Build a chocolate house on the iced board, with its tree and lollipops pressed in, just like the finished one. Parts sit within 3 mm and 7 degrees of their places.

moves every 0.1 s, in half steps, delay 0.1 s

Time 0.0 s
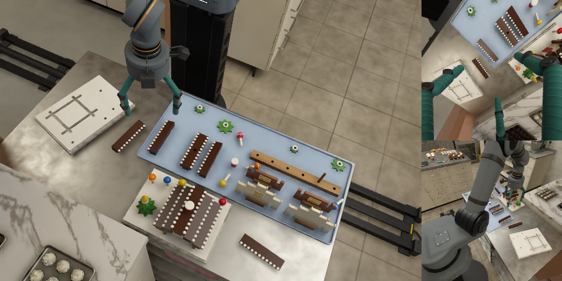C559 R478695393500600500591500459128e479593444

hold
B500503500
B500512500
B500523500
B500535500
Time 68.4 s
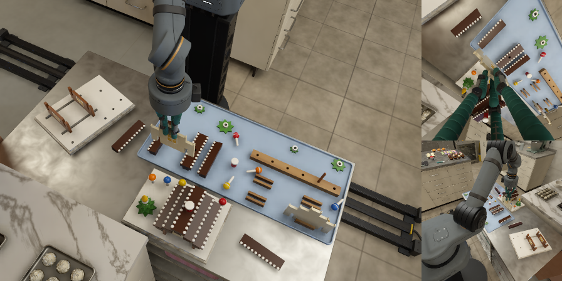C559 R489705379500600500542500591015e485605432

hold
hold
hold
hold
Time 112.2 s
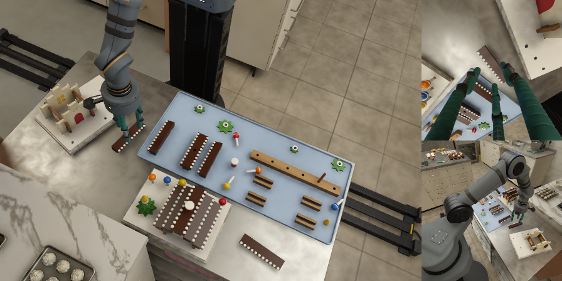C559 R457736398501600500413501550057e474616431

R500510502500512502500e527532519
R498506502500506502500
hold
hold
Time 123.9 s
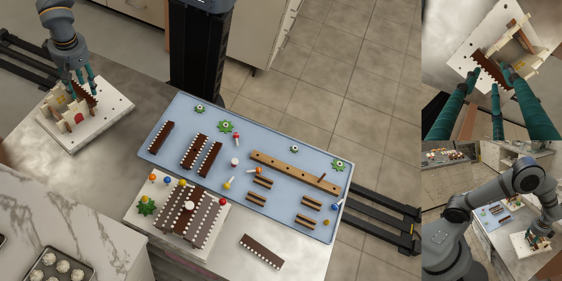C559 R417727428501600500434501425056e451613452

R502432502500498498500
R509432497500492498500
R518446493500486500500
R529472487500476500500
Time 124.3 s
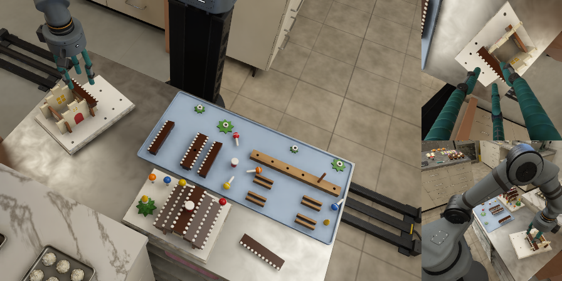C559 R419713428501600500438500422056e457603455

R538492480502466500500
R542502479502464498500
R542502481500464498500
R542502483500464500500
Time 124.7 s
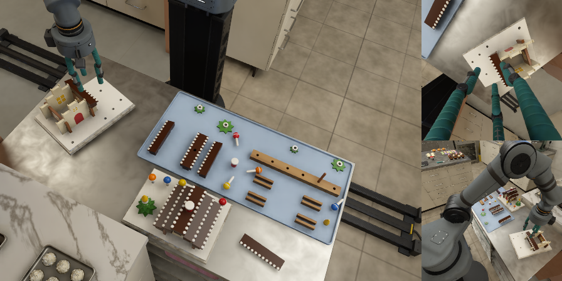C559 R428712424501600501460501408056e462601453

R542502481500464500500
R542504481500464500500
R542504481498464500500
R544502480500464498500
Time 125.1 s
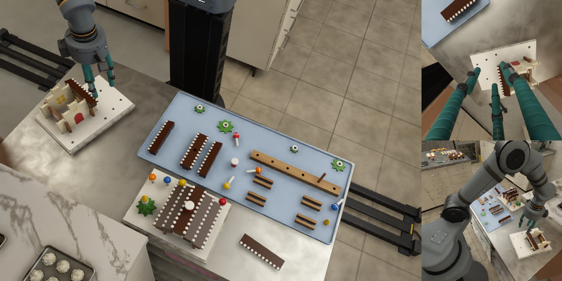C559 R437713420501600500486501401056e468600451

R542500479500464500500
R542500479500464500500
R544502482500464500500
R542506483500464500500e528504491
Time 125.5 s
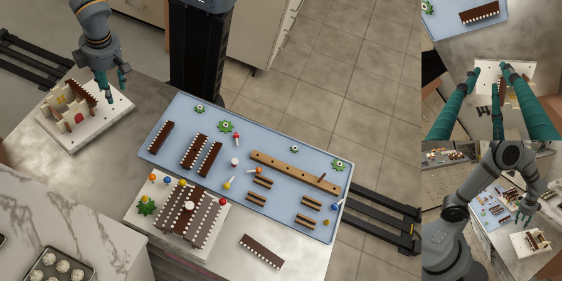C559 R445713416500600501510501401056e472600449

R542512483498464498500
R542514481498464498500
R540516481500464500500
R542518481500464500500
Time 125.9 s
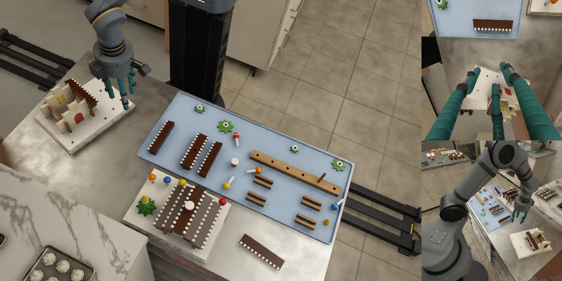C559 R454715412501600500537500407056e478600447

R544518484500464500500
R544518484500464500500
R542520481500464500500
R542520479498464500500
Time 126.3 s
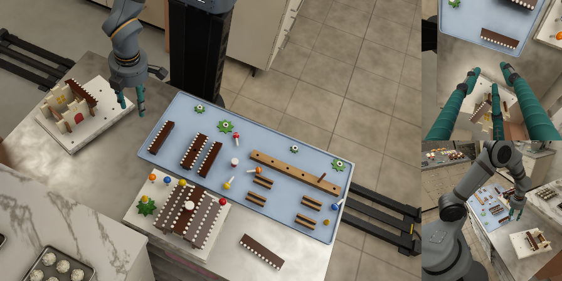C559 R465720408500600501564501423056e484603442

R542520479498464500500
R542518481500464500500
R540518481500464500500
R540522481500466500500
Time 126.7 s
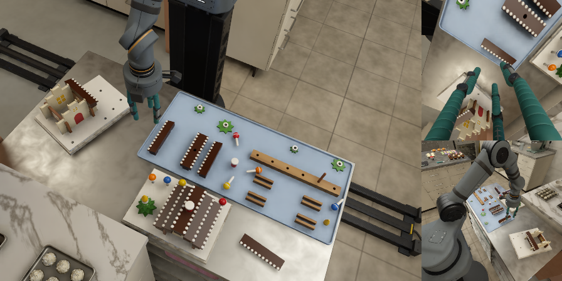C559 R473724404500600501580501440056e487605439

R540528483498470500500
R528540489498478500500
R515550497500488500500
R502546498500494498500
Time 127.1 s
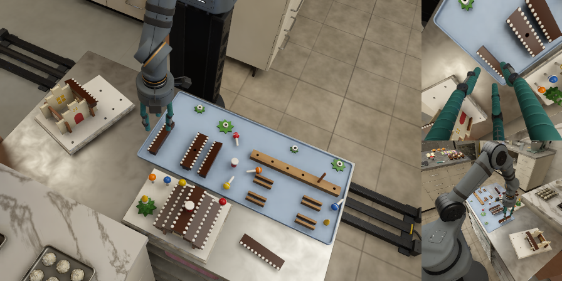C559 R480733401499600501591501458056e492611433

R498532498
R498514500498500500500
R502504502
hold
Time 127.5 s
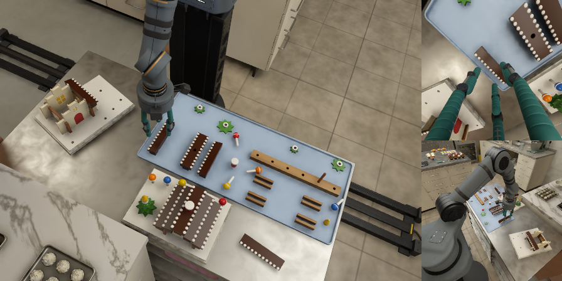C559 R480737401500600501591500459056e491614431

hold
hold
hold
hold
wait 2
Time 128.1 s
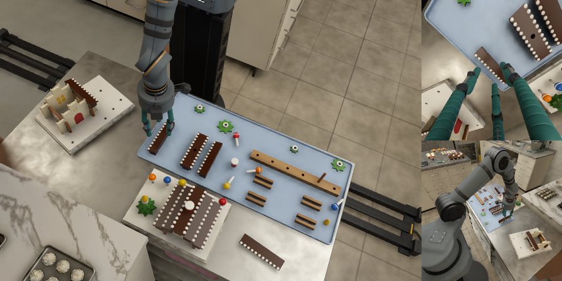C559 R480737401500600500591500459056e491614432

R500508500
R500516500
R500522498
R498526498
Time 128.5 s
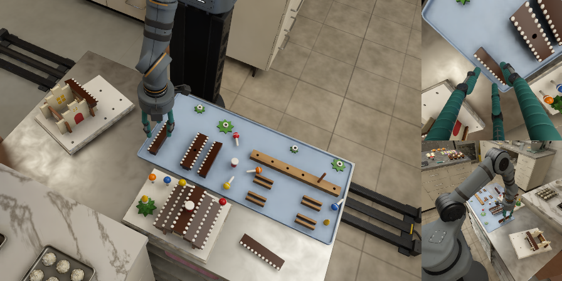C559 R480739401500600500591500459056e490615431

R500528500
R500526500
R502522500
R502518500e504518499
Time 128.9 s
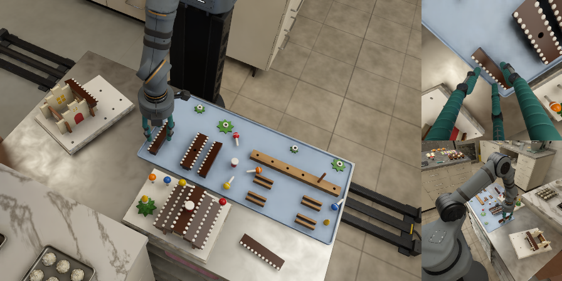C559 R480746400500600501591500459056e489621428

hold
R500502500
hold
hold
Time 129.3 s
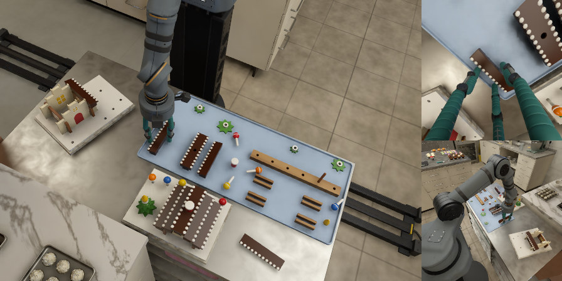C559 R480747400500600500591500459056e490622428

R500500500500500500483
hold
hold
hold
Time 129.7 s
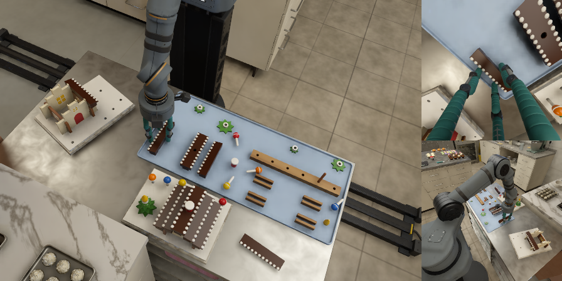C559 R480747400500600500591500459045e490622428

hold
hold
R500500500500500500494
hold
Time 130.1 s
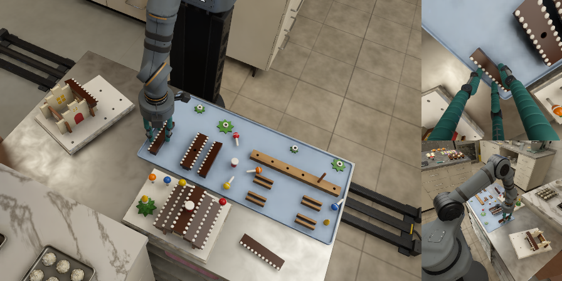C559 R480747400500600500591500459044e490622428

hold
hold
hold
hold
hold
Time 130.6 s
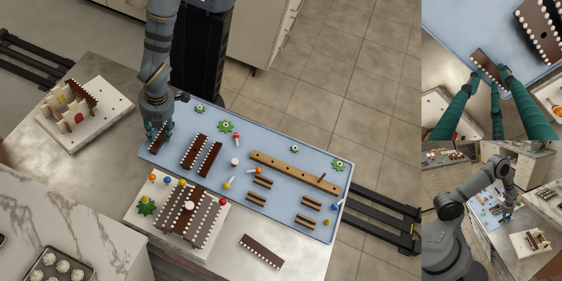C559 R480747400500600500591500459044e490622428

hold
hold
hold
hold
hold
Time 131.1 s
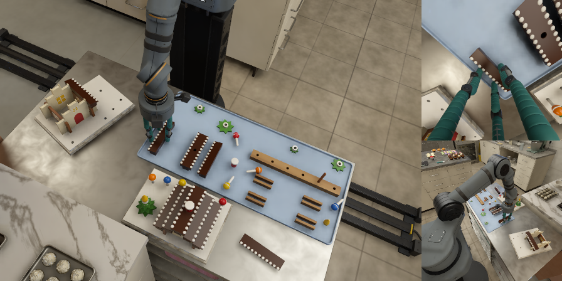C559 R480747400500600500591500459044e490622428

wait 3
R500490500
R500476500
R498456500
R494440501500496500500
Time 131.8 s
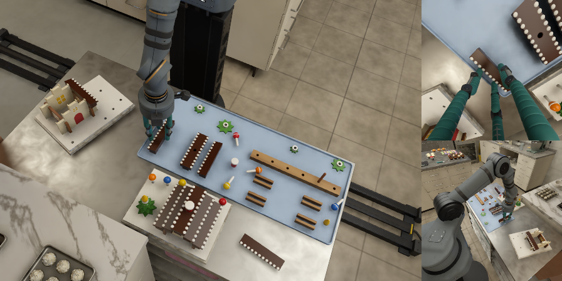C559 R480743400500600500591500459044e490620429

R478438500502486500500
R463446501502478500500
R451454499500472500500
R447460501500466500500
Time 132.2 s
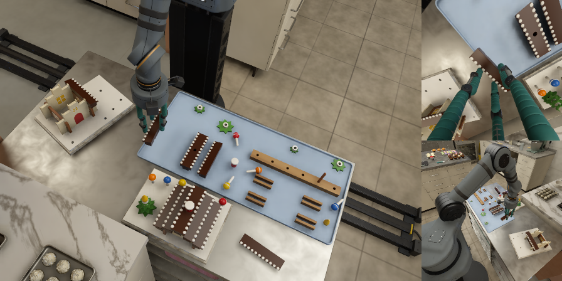C559 R474731400500600500595500470044e489611433

R447464503502464500500
R447464503502466500500
R445462500500466500500
R445462502500464500500
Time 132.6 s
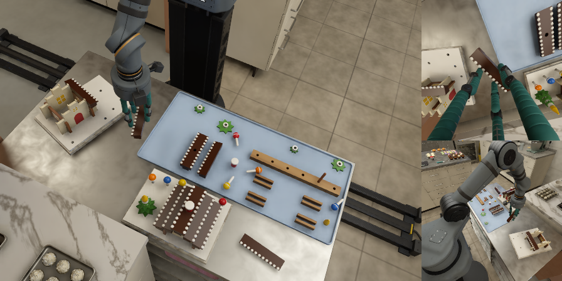C559 R461721401499600500600501500044e480605437

R445464502500464500500
R445466500500466500500
R443470500500466500500
R437474501500468500500
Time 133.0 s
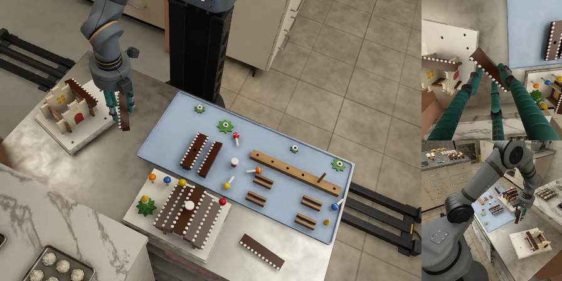C559 R449714401499600500597501526044e472602440

R424484504500470500500
R410494504500470500500
R404498503500472500500
R404498503500474502500
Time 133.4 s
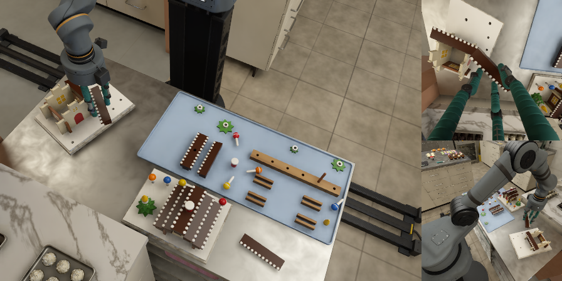C559 R431712402500600501588500547044e459604441

R404498503498472502500
R402498504498472502500
R402500504500474500500
R406504503500474500500
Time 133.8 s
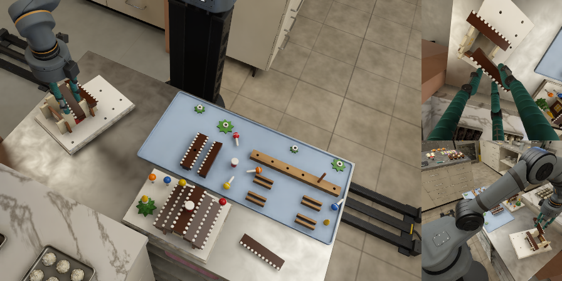C559 R410711403499600501577500564044e444610442

R416514503498476502500
R433526502498482502500
R461546501498490502500e472548495
R486562497
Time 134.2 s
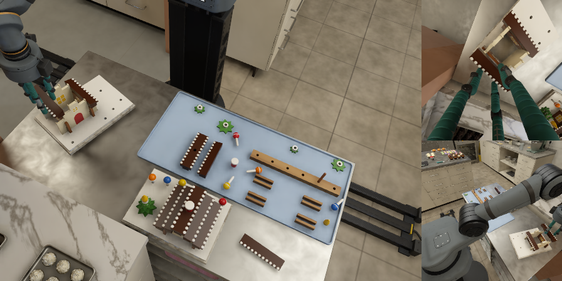C559 R396716403499600500568500574044e434617443

R499552496500498502500
R502532498
R500514500
R500504500
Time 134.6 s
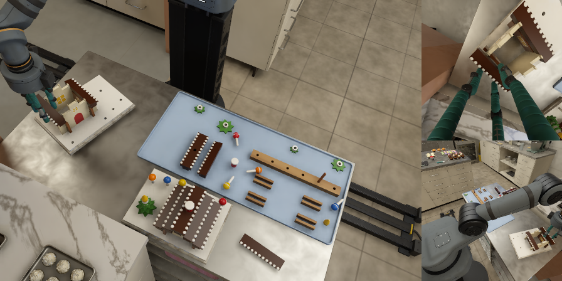C559 R395726403499600500567501575044e432625441

hold
hold
hold
hold
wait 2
